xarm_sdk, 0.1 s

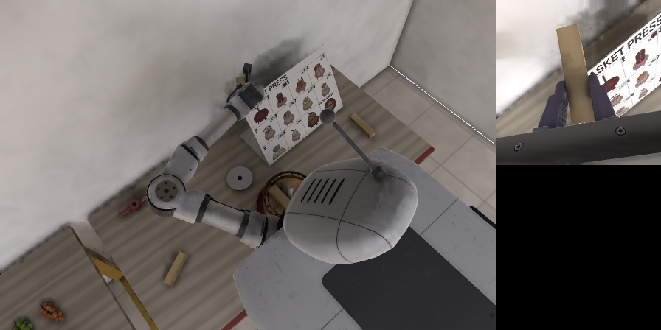R 748 -213 1072, 54 -28 -79, -46 -89 0, 27. Base. Camera 84 216 2147, 38 -23 -90, -64 -77 -8
arm.set_servo_cartesian([747.6, -213.2, 1072.3, -180.0, -37.9, -27.6])
arm.set_gripper_position(209)
base.move(0.0, 0.0, 0.0)

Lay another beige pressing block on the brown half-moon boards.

arm.set_servo_cartesian([743.5, -218.2, 1076.3, -180.1, -37.9, -26.7])
arm.set_gripper_position(0)
base.move(-0.1, 0.2, 0.0)
